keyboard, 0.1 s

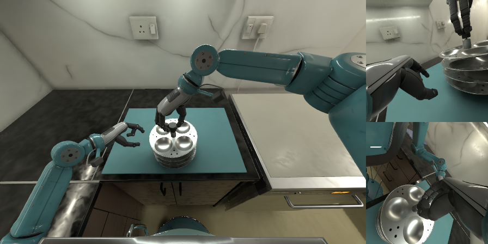R -36 322 273, 1 100 1, -95 1 -31, 25, tips 16 26 124, 24 65 125, 7 66 125. L -185 427 299, 58 79 22, -24 42 -87, 25, tips 16 -19 125, 16 -74 126, 6 -43 74. Base. Head 0 48. Camera 510, 0 74 67, 100 0 0

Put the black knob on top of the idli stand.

R> e8 x14 L> x1
